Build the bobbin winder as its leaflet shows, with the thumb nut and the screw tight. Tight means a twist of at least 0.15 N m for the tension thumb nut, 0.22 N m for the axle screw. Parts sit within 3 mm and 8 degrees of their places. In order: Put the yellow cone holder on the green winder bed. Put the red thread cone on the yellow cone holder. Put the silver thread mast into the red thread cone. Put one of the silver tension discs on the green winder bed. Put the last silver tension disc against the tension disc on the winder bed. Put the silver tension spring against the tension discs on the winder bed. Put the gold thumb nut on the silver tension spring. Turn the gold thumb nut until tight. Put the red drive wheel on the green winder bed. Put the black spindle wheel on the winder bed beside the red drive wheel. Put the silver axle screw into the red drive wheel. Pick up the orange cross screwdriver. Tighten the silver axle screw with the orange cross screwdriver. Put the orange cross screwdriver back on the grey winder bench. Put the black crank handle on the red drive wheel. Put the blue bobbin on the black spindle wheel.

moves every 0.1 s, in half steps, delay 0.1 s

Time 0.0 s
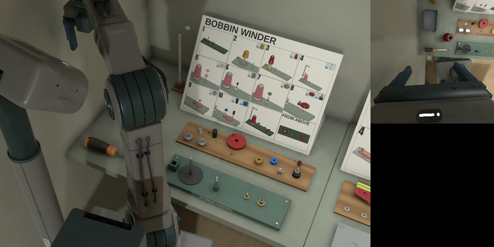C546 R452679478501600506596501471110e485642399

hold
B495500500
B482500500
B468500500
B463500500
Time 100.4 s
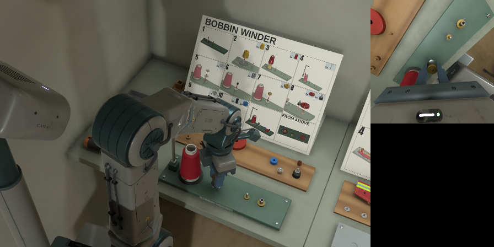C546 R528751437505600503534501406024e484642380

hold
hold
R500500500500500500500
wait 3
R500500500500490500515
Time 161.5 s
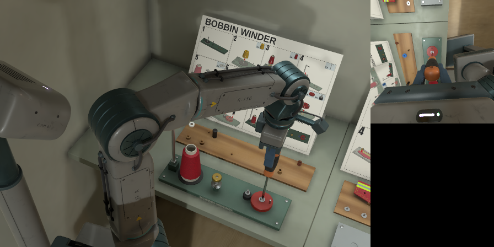C546 R556715426506600500481501402031e482642382

R500498500500384500500
R500498500500386500500
R500500500500386500500
R502500499499384498500
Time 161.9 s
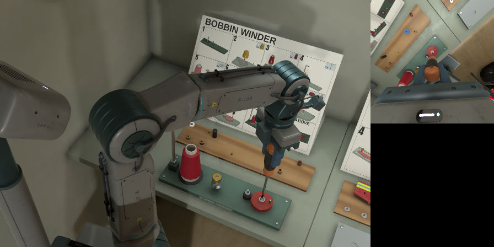C546 R558714427504600505558502419031e482642382

R500500500499384498500
R501498502500384500500
R501500502500386500500
R500500500500384500500
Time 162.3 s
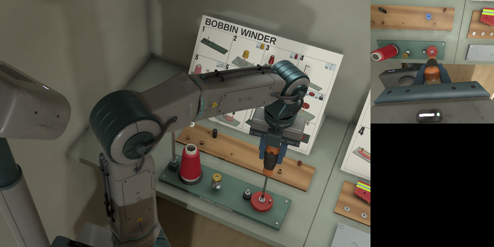C546 R558714429500600506597501477031e483642381

R497500499500384500500
R500498500500384500500e498500504
R500498500500386500500
R500498500500390500500
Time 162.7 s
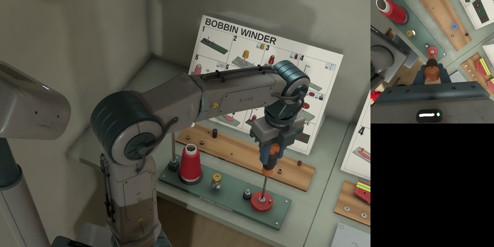C546 R557714431495600504577501564031e483642381

R500500500500406500500
R500500500500428500500
R500500500500454500500
R500500500500472500500
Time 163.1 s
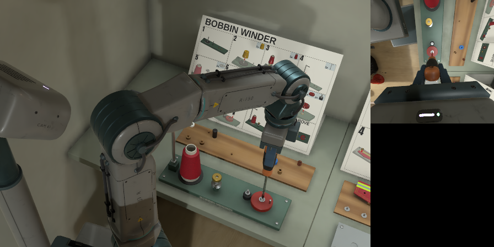C546 R555714431494600500527501596031e483642381

hold
R500500500500496500500
R500498500
hold
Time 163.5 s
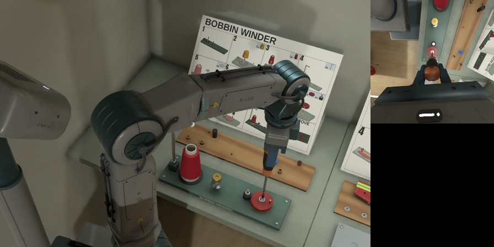C546 R555714431494600500518501598031e483642381

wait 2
R500504500500504500500
R500508500500510500500
R500510500500524500500
R500508500500544500500
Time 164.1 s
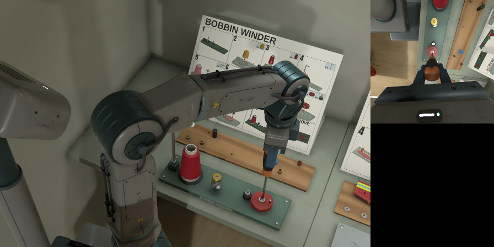C546 R555715431494600500523501597031e483642381

R500504500500574500500
R500504500500600500500
R500504500500614500500
R500504500500618500500
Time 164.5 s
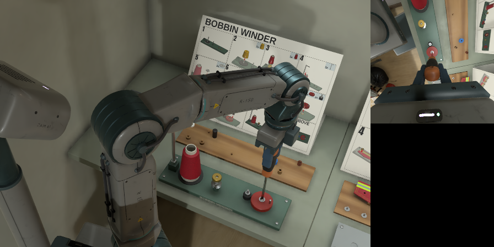C546 R557716431495600504572501570031e483642381

R500504500500618500500
R500504500500618500500
R500504500500618500500
R500504500500618500500
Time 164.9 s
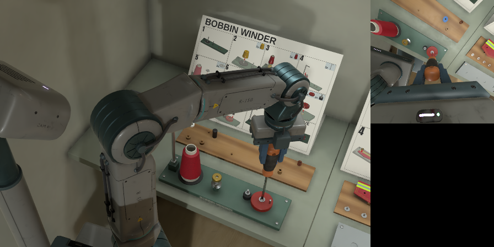C546 R558716429499600506600501494031e483642382

R500504500500618500500
R500504500500618500500
R500504500500618500500
R501504502500618500500
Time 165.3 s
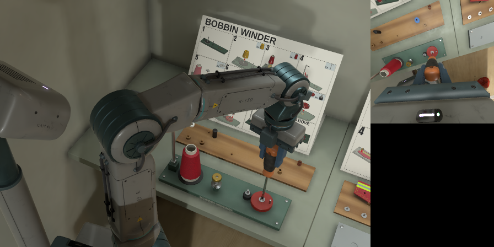C546 R558716427504600505563501422031e483642382

R500504500500618500500
R500504500500618500500e494500509
R500504500502618499500
R500504500500618500500
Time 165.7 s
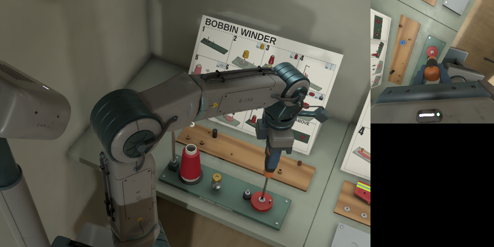C546 R557716426506600500485501401031e482642383

R500504500500618500500
R500504500500618500500
R500504500499618498500
R500504500499618498500
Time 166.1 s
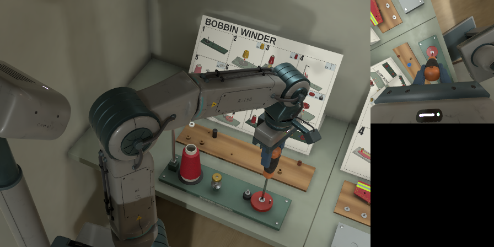C546 R554716426504600496417501444031e482642383

R500504500500620500500
R500504500500612500500
R500504500499572498500
hold
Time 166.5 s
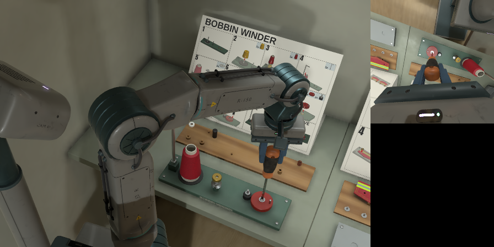C546 R553716427500600494402501520031e481642384

R500504500500506500500
R502504499
hold
hold
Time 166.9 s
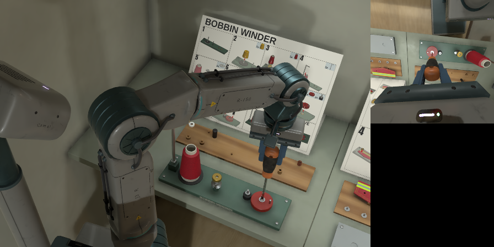C546 R553716428499600494403501525031e481642384

R500498500
R500492500499492498500
R500490500499454498500
R500494500500412500500
R500498500500390500500
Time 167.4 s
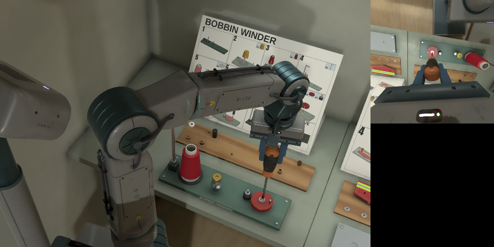C546 R553715427501600494400502505031e481642383

R500500500500386500500
R500500500500384500500
R500500500500384500500
R502500499500386500500
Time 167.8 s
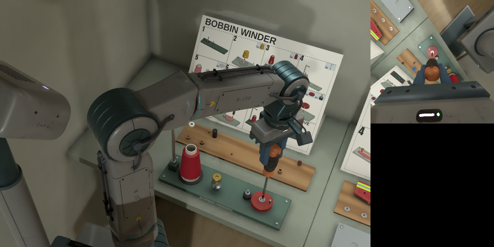C546 R555715426505600497428501431031e481642382

R500498500500386500500
R500500500498384501500
R500500500498384501500
R500500500500384500500
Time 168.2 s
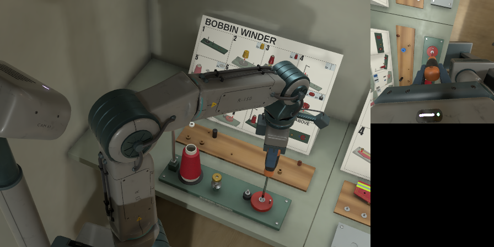C546 R557715426506600501501501400031e482642382

R501500502500384500500
R500500500500386500500
R500500500500386500500
R500500500500384500500
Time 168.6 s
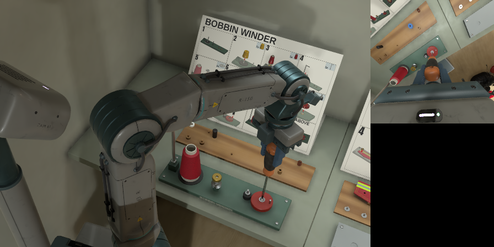C546 R558715428503600505573501432031e483642381

R501498502500384500500e498500504
R501498502500384500500
R502500499500386500500
R500500500500384500500
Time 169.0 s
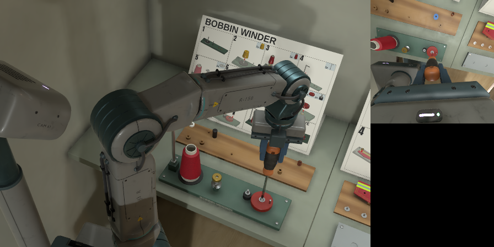C546 R558715430498600506600502508031e483642382

R500500500500384500500
R498498501502384499500
R498498501502388499500
R500498500500408500500
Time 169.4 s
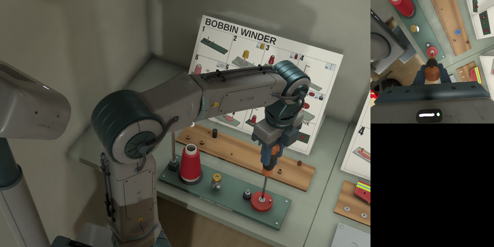C546 R556715431495600503563501578031e483642381

R500500500500430500500
R500500500500454500500
R500500500500472500500
R500498500500486500500
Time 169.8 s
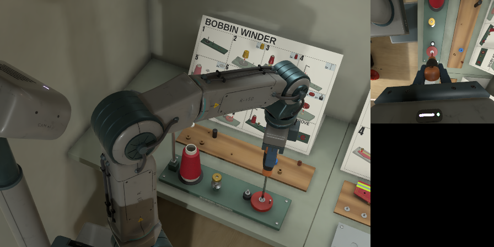C546 R555715431494600500522501598031e483642381

hold
hold
R500500500
hold
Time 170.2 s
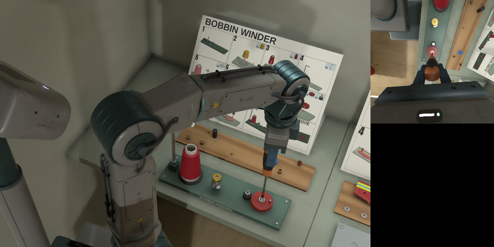C546 R555715431494600500518501598031e483642381

R500504500500504500500
R500508500500510500500
R500508500500526500500
R500506500500544500500
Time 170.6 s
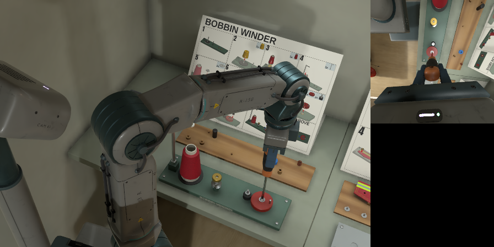C546 R555716431494600501527501596031e483642381

R500504500500574500500
R498504501500600500500
R498504501500614500500
R500504500500618500500
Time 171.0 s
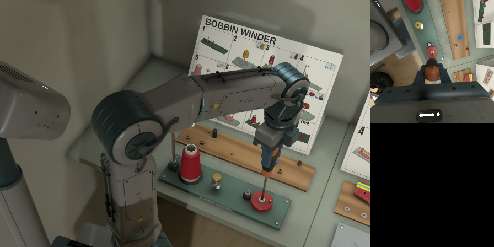C546 R557716431496600504579501562031e483642381

R500504500500618500500
R500504500500618500500
R500504500500618500500
R500506500501618502500
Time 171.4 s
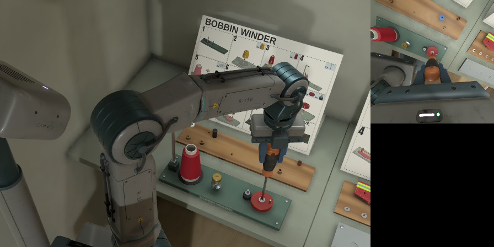C546 R558716429500600506599501483031e483642381

R502506499501618502500
R500506500500618500500
R500506500500618500500
R500504500500618500500e493500507
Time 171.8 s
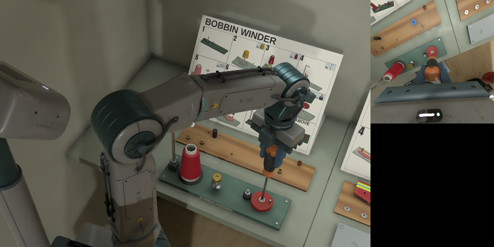C546 R558716427504600504554501416031e483642382

R499504498502618499500
R500504500502618499500
R500504500500616500500
R500504500500618500500
